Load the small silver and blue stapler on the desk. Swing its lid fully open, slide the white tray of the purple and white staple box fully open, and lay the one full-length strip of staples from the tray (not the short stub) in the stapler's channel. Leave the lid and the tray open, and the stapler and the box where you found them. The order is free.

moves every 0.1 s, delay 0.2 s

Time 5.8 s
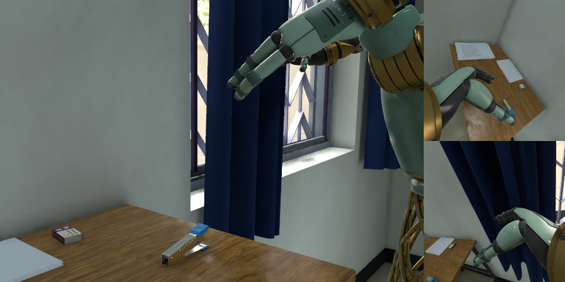C510 R542501515442543431424500565081t513490603i518589604m503590605e639475538 L516501382460552575570465562081t513510603i518411604m503411605e542447408

R501500499 L501500500
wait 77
Lm500502500
Li498500500m500517498
Li496500500m500540486
Li495500500m501548466
Lm502536461
Lm502516470
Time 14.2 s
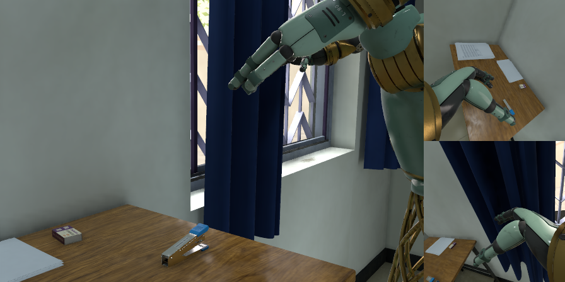C510 R542501515442543431424500565081t513490603i518589604m503590605e639475538 L516501382460552575570465562073t513510603i515411604m503438599e542447408

hold
hold
hold
Rt501500500i500501500
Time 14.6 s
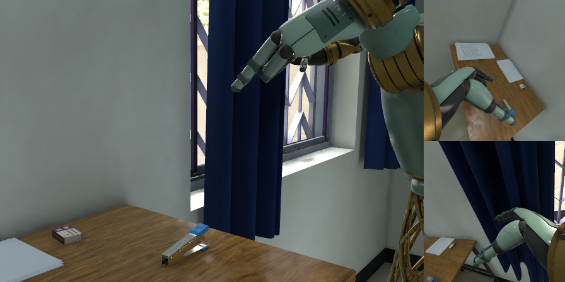C510 R542501515442543431424500565081t513490603i518589604m503590605e639475538 L516501382460552575570465562060t513511603i513413604m505464564e542447408

Rt520513502i501508497m500504499
Rt544538495i502516491m500514497
Rt550563479i504529480m500530489
Rt528577463i504527479m500529487
Rt495567462i503517485m500521487
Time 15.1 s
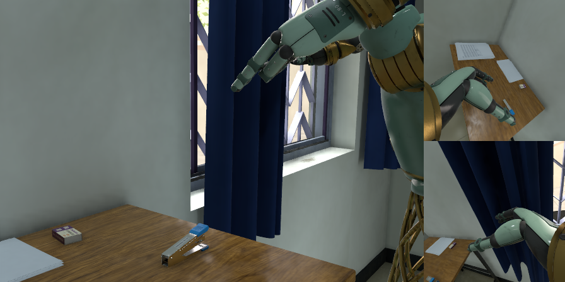C510 R542501515442543431424500565077t543508604i519598600m503598604e639475538 L516501382460552575570465562060t513510603i513413604m506464563e542447408

Rm500512489
Rt487516491i501500500m500505495
Rt495503500i501495505m500490507
Rt495494508i502490509m501446518
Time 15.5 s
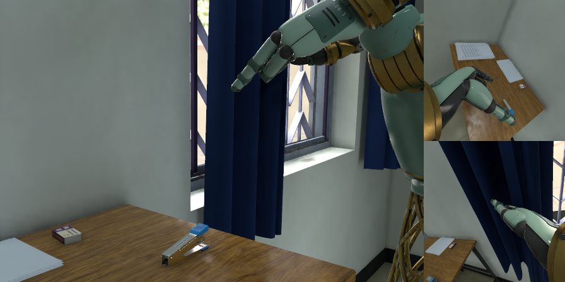C510 R542501515442543431424500565028t553582566i522619583m503625589e639475538 L516501382460552575570465562060t513510603i513413604m506464563e542447408

Rt489488513i501481515m501413493
Rt480484512i501478514m501422458
Rt483487508
Rt487493502
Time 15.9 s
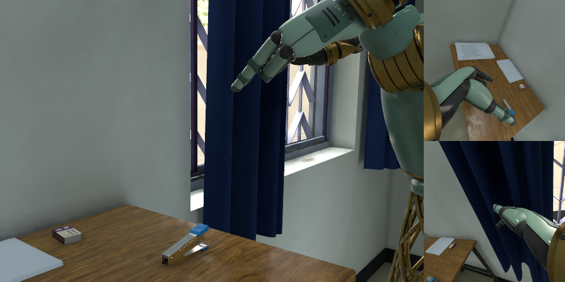C510 R542501515442543431424500565000t544577575i524606595m504558600e639475538 L516501382460552575570465562060t513510603i513413604m506464563e542447408

Rt495498499
Rt498498500m500500495
hold
hold
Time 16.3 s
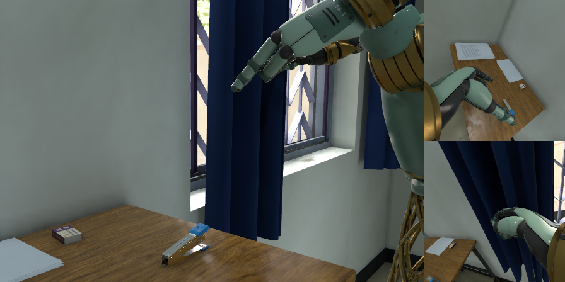C510 R542501515442543431424500565000t528568579i524593602m504533557e639475538 L516501382460552575570465562060t513510603i513413604m506464563e542447408

L500502501500501500500
Rt500499500 L499506502499503499500
L497509504499506499500
L495512506498508498500e497502498
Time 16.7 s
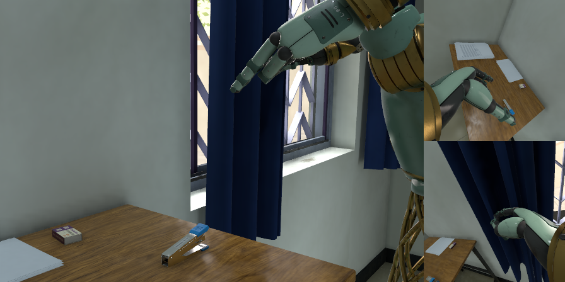C510 R542501515442543431424500565000t528566579i524593602m504533554e639475538 L516501382461553576571464561060t513510603i513413604m506464563e542447408

L493515508498509498500e497502498
L492518511498511498500e495503497
L492521514497514498500e494504497
L491523518497516498500e493505497
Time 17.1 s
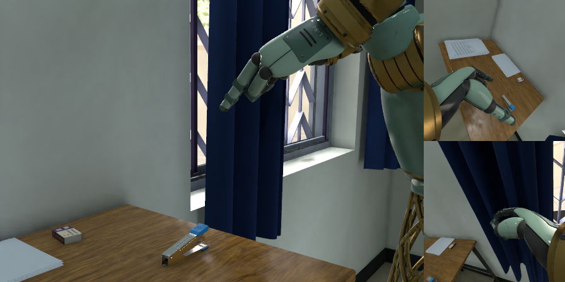C510 R542501515442543431424500565000t528565579i524593602m504533554e639475538 L513507386473555579577464552060t513510603i513413604m506464563e541448407

L491525521497518499500e492506497
L491526525497519500500e492506496
L491527529497521502500e492506496
R502500500 L492526533497523503500e491507496
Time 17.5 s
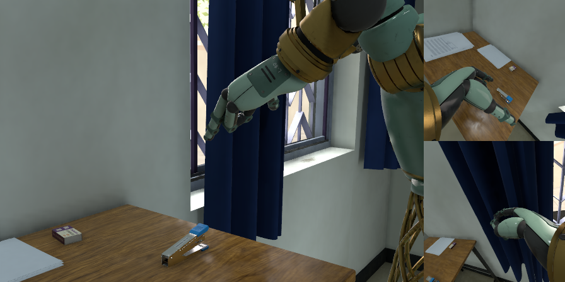C510 R542501515442543431424500565000t528565579i524593602m504533554e639475538 L509518394495559580587464532060t513510603i513413604m506464563e538450405

L493525537498524504500e491508496
L494523542499525507500e491508496
L496520546500526509500e492508496
L498517550500526511500e492509496
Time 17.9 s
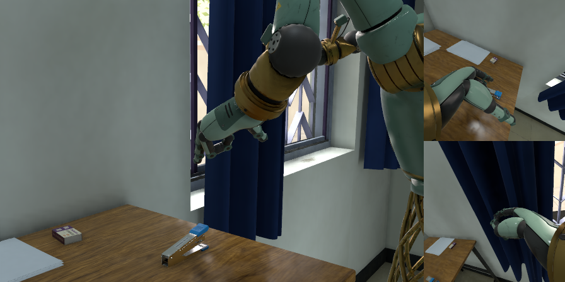C510 R542501515442543431424500565000t528565579i524593602m504533554e639475538 L506530410520562576595469501060t513511603i513413604m506464563e534453403

L499515551500525512500e492509494
L498513550499523513500e492511490
L496510548498521515500e493512488
L493504547498519517500e493513486
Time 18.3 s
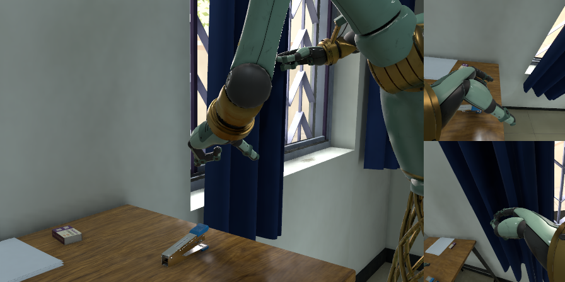C510 R542501515442543431424500565000t528565579i524593602m504533554e639475538 L505538431537567564592484464060t513511603i513413604m506464563e531457400

L490496547498516520500e494514485
L489488546499513521500e495515485
L492486541499510520500e494518484
L498490532497508517500e492523482
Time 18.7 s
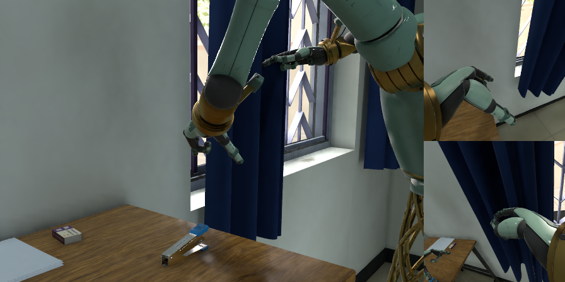C510 R542501515442543431424500565000t528565579i524593602m504533554e639475538 L501539452533579552580505440060t513511603i513413604m506464563e528462395

L504495521494506513500e492530480
L506498511493504510500e494533478
L505496502492502509500e496535481
L502494493491501508500e500532481
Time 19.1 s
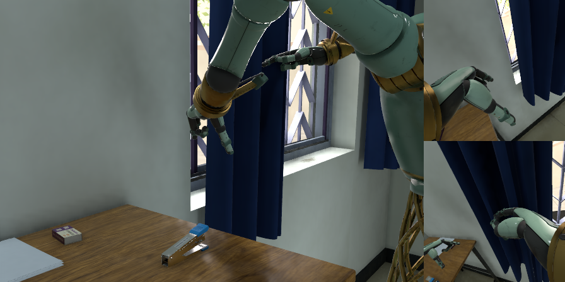C510 R542501515442543431424500565000t528565579i524593602m504533554e639475538 L499535464520588542570518430060t513511603i513413604m506464563e525472387

L498491486491500508500e503531482
L495490479491498508500e506527484
L494490473490497508500e508523485
L494491469489496507500e509520487
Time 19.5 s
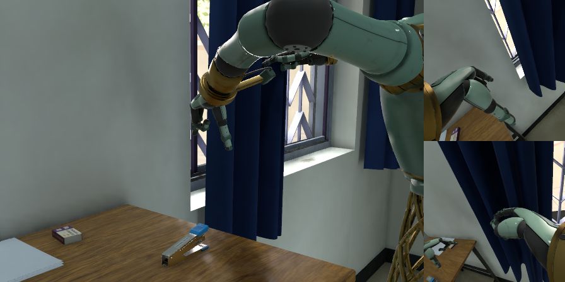C510 R542501515442543431424500565000t528565579i524593602m504533554e639475538 L499533461510594532567517428060t513511603i513413604m506464563e526487378

L494492465489495506500e510520490
Re497499500 L496493463489495505500e511517490
L498495462489495503500
L500497464489494502500
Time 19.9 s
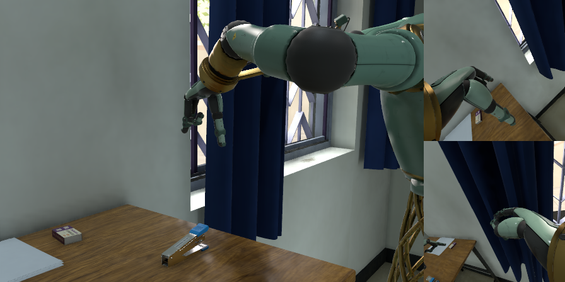C510 R542501515442543431424500565000t528565579i524593602m504533554e639475538 L495529445497599516570513430060t513511603i513413604m506464563e530498371

L501496468491494501500
L502497471492495500500e508506495
L503498475493496500500e507503496
L504499481494497500500e505502497
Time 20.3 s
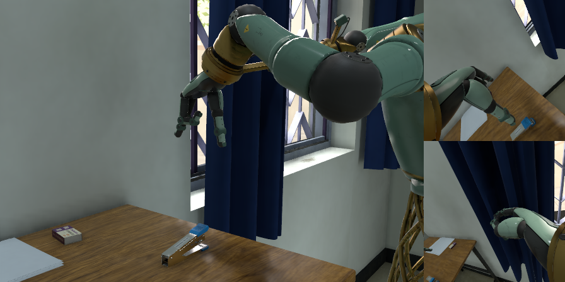C510 R542501515442543431424500565000t528565579i524593602m504533554e639475538 L494527429494600502576505435060t513511603i513413604m506464563e536505367

L503499487496498500500e503501498
L502500492497499500500
L502500497
hold
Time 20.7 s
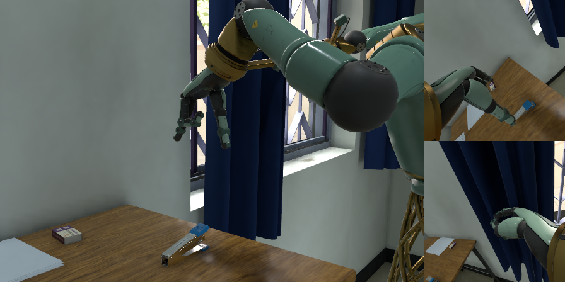C510 R542501515442543431424500565000t528565579i524593602m504533554e639475538 L495527421495600494578500438060t513511603i513413604m506464563e540507365

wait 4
L502499500
L503499500
hold
hold
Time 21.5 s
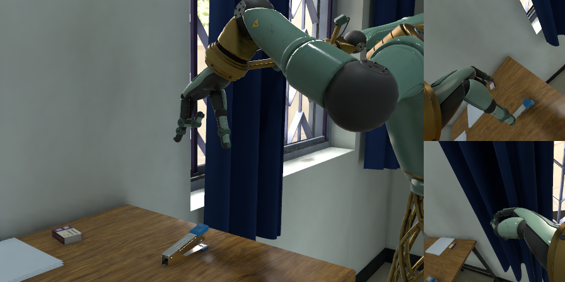C510 R542501515442543431424500565000t528565579i524593602m504533554e639475538 L496527421495600493578500438060t513511603i513413604m506464563e540507365

R495508486506495502500 L501499500t500497501i500503501
R489515473512490504500 L500499499t500489501i500512501
R487517469514488506500 Lt500489501i500512501
R487516468514487506500 Lt500487501i500511500
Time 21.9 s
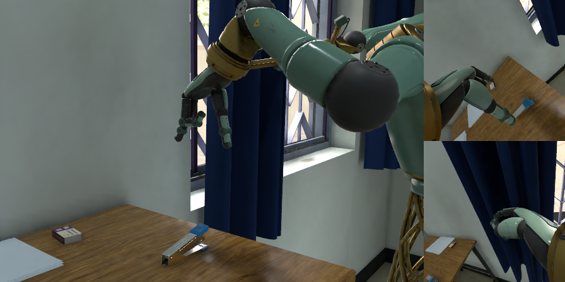C510 R541502513443545431422497563000t528565579i524593602m504533554e637477539 L496527421495600493578500438059t513510603i513413605m506464563e540507365

R488515468513488506500 Lt500489500i500509500
R489515468513488506500 Lt500489500i500510500
R489516468513488505500 Lt500490500i500510500
R489516468514488505500 Lt500501500i500499500
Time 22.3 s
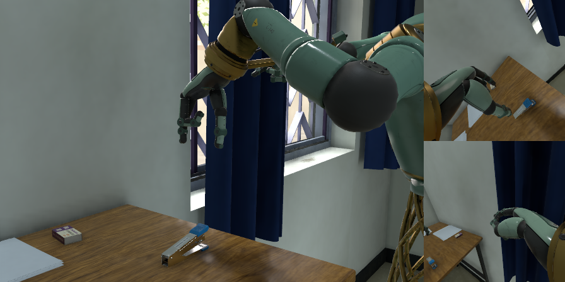C510 R535510499452555432413479545000t528565579i524593602m504533554e625484542 L495527421495600493579500438038t513496605i513427606m506464563e540507365

R488516468514488506500 Lt500490499i501510499m500500498
R488516468514487506500 Lt500500499i500502500m500499500
R488517468514488505500 Lt500497500
R488517468514488505500 Lt500499500m500500501
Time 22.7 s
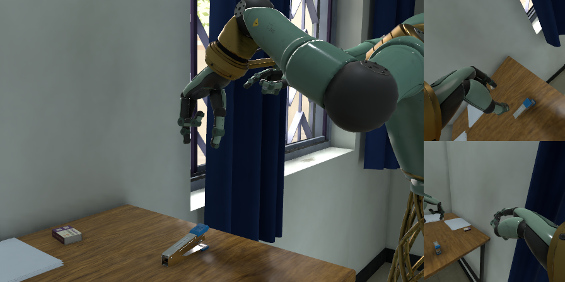C510 R529517485459565437409465523000t528565579i524593602m504533554e611489541 L495527420495600493579500438028t513489605i513434606m506464562e540507365

R489516468513488505500
R489516468513488505500e469506482
R489516468514488506500
R489516469514488506500
